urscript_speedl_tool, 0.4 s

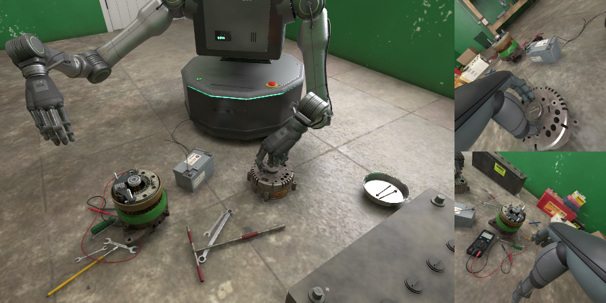R -522 469 736, 1 100 0, 51 0 -86, 114, tips 18 -13 147, 25 124 148, 5 125 149, -15 125 145, -33 123 122. L 145 660 759, 0 100 0, 95 -1 32, 56, tips 18 -18 148, 28 -91 149, 8 -92 149, -11 -48 79, -25 -46 71. Camera 761, -2 62 79, 100 3 0

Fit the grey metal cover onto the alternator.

speedl(in_tool([0.000, 0.000, 0.000, 0.00, 0.00, 0.00]), a=5) # right
rq_move(0) # right
set_thumb([0.000, 0.000, 0.000]) # right
set_index([0.000, 0.000, 0.000]) # right
set_middle([0.000, 0.000, 0.000]) # right
set_ring([0.000, 0.000, 0.000]) # right
set_little([0.000, 0.000, 0.000]) # right
speedl(in_tool([-0.001, -0.001, 0.013, 0.01, 0.00, -0.10]), a=5) # left
rq_move(133) # left
set_thumb([0.000, 0.000, 0.000]) # left
set_index([0.000, 0.000, 0.000]) # left
set_middle([0.000, 0.000, 0.000]) # left
set_ring([-0.002, 0.000, 0.001]) # left
set_little([0.000, 0.000, 0.000]) # left
